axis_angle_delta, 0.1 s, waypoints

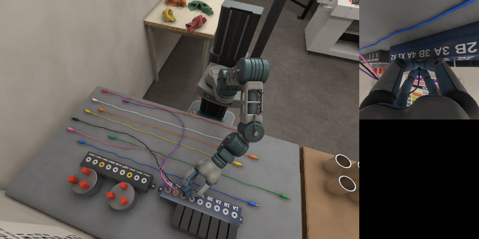R 769 96 72, 75 -38 -54, 66 46 59, 7, tips 0 -12 158, 12 0 158, 0 14 158, -14 0 158. Base. Camera 929 117 806, -52 -22 -83, -42 91 2

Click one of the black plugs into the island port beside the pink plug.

position: 0.0 0.0 -1.3; rotation: 0.34 0.94 0.00 2.5; gripper: 0.0; thumb: 0.0 0.0 0.0; index: 0.0 0.0 0.0; middle: 0.0 -3.1 -2.1; ring: 3.1 0.0 -2.1
base: 0.0 0.0 0.0
